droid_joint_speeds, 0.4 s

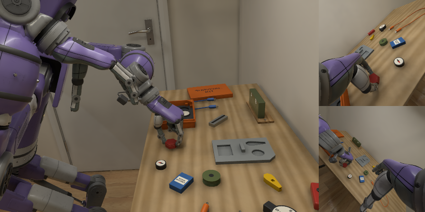R joints 8 69 91 133 101 -115 24, 274 -400 251, 0 0 -100, 100 0 0, 96, tips 15 -12 123, 21 106 124, 4 106 125, -13 107 122. L joints 113 -8 -90 94 44 -79 69, 433 -239 22, 0 0 -100, -82 57 0, 16, tips 15 -24 124, 16 -67 125, 6 -44 65, -10 -42 57. Torso joints 305. Base. Camera 307 -918 451, 14 90 -41, 97 -20 -11

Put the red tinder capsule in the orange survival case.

[0.00, 0.00, 0.00, 0.00, 0.00, 0.00, 0.00, 0.00, 0.000, 0.000, 0.000, 0.000, 0.000, 0.000, 0.000, 0.000, 0.000, 0.000, 0.000, 0.000, 0.09, 0.06, 0.13, 0.08, 0.10, -0.14, 0.00, 0.99, 0.000, 0.000, 0.000, 0.000, 0.000, 0.000, 0.000, 0.000, 0.000, 0.000, 0.000, 0.000, 0.000, 0.000, 0.000, 0.000]
